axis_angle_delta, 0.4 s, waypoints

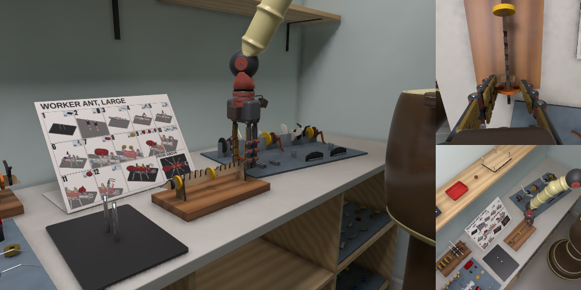R 380 445 83, 0 0 -100, 94 34 0, 46. Base. Camera -431 849 338, 90 -36 -23, -37 -93 0

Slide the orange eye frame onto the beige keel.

gripper: 6.0
base: 0.0 0.0 0.0
